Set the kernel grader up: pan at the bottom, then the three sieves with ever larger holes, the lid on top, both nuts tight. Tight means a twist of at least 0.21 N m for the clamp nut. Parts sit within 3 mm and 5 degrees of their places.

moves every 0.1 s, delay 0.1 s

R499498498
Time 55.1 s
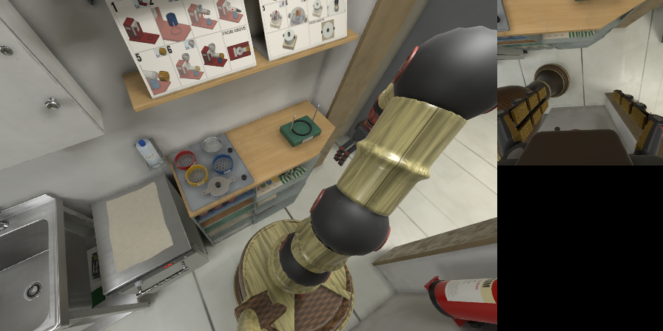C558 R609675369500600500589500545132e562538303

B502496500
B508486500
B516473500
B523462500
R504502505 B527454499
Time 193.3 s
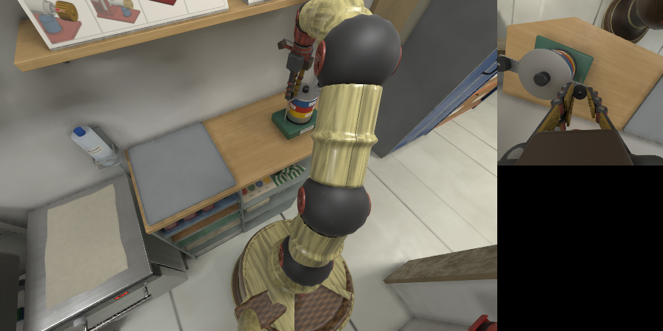C558 R546638424498600504422501438028e540542320

R500498499498557503515
R500498499499536502512
R500498499500514501500
hold
hold
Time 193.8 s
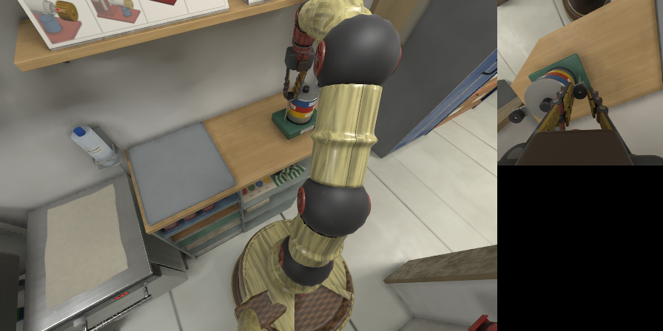C558 R546638424498600504401499488032e540542320

hold
hold
hold
R499498498500475500500
R499498497501450499500
R499499498502440498500
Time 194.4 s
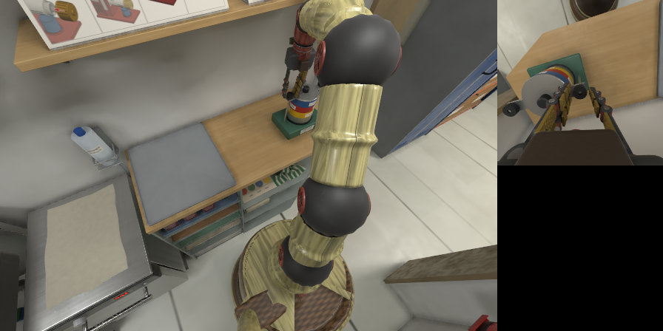C558 R546638424497600504411499454040e540542320

R499498498502439497500
R499498498502439497500
R500498498502439498500
R500499498502439498500
R500498499502439497500
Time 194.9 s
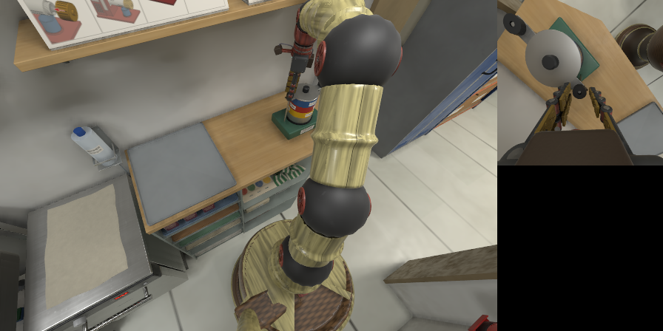C558 R546638424497600504502504400040e540542319

R500498498502439497500
R499498498502439497500
R499499498502439497500
R500498499502439497500
R500498499502439498500
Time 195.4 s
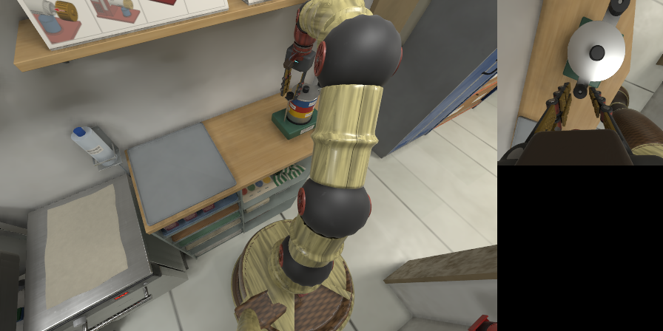C558 R546638424497600504591504459040e540542319

R500498499502439498500
R500499498502439497500
R500499498502439497500
R499498498502439497500
R499498498502439497500
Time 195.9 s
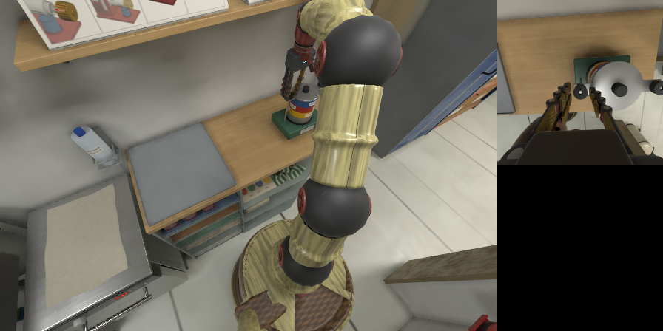C558 R546638424496600504583501555040e540542320

R499498498502439497500
R500498499502439497500
R500498499502439497500
R499498498502439498500
R499498498502439498500
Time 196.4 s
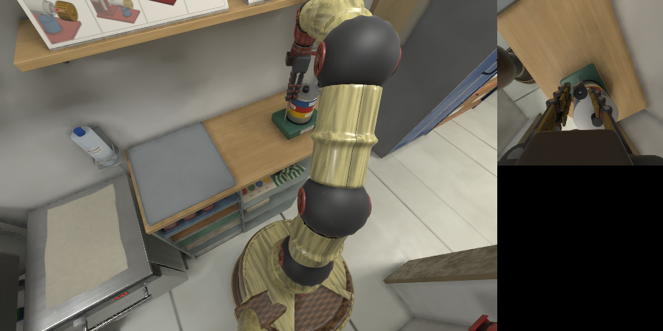C558 R546638424497600503487496599040e540542320

R500498498502439498500
R500498499502439497500
R499498499502444498460
R499498499502464499500
hold
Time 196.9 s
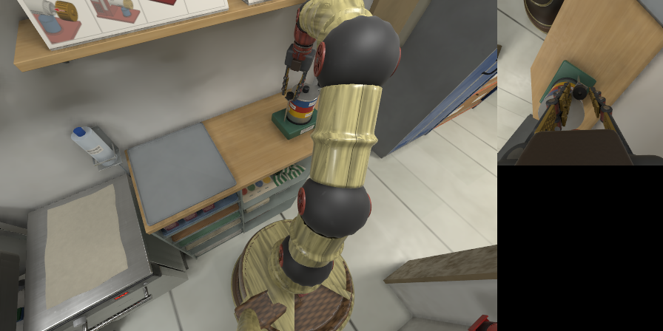C558 R546638424497600504406496534040e540542320

hold
R500498498500500500500
hold
hold
hold
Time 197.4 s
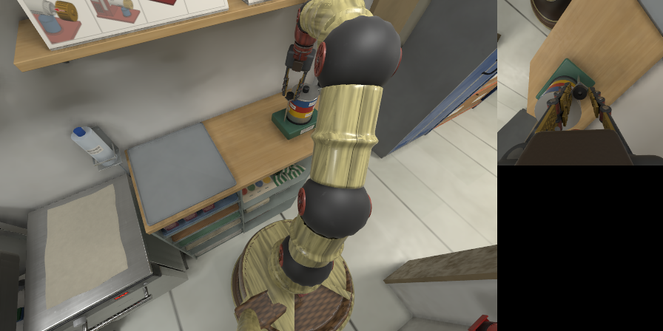C558 R546638424496600504405495532031e540542320

hold
hold
hold
hold
hold
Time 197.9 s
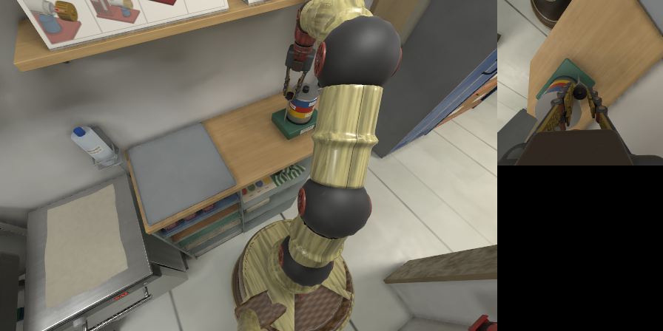C558 R546638424496600504405495532028e540542320

hold
R499498498499525501500
R499498498499550502500
R499498498498560502500
R499498498498560503500
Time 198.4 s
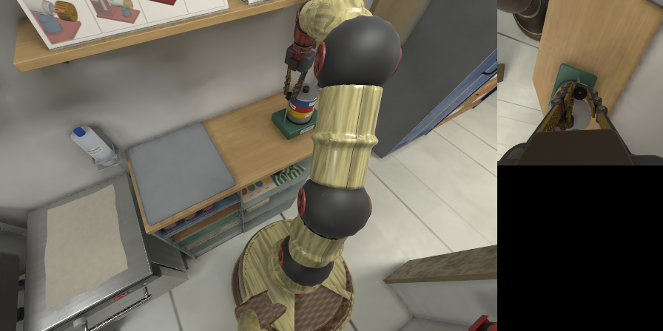C558 R546638424498600504438496578028e540542319

R499498498498561504500
R499498498499561504500
R499498498499561503500
R499498498498561503500
R499498498498561503500
